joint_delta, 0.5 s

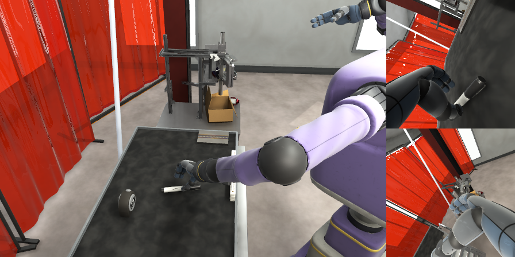R joints 99 37 -51 137 -114 89 -22, 371 -50 473, 30 90 -31, 86 -39 -32, 83, tips 17 -11 104, 26 92 107, 7 92 107. L joints 36 94 -75 107 -22 -23 81, 408 565 40, 35 43 -83, -92 32 -22, 38, tips 17 -14 105, 26 -67 107, 7 -67 107. Torso joints 472. Camera -213 979 741, 67 -50 -55, -61 -79 -2

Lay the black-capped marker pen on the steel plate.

L495475485467442499551485t500493500i500509500m500509500
